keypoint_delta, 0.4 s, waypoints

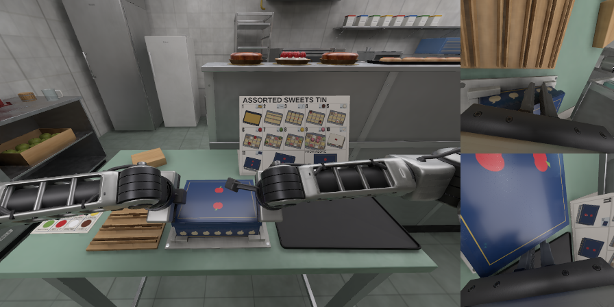R 86 366 321, 0 83 56, 0 -56 83, 12. L -151 365 319, -1 82 57, 0 -57 82, 12. Base. Camera 1270, 0 54 84, 100 0 0

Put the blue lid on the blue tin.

R494510500499503496499498504 L506511500503498502503502495 B500500500
